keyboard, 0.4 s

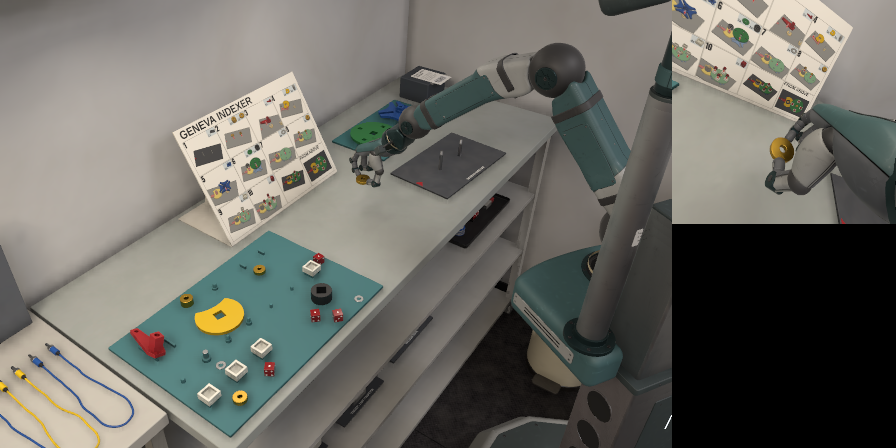R 64 878 1349, -16 98 -12, -58 0 81, 18, tips 17 25 107, 17 70 107, 6 45 62. Base. Camera 960, 0 60 80, 100 1 0

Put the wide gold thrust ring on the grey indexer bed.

> d77 r2 w56 e9 x15
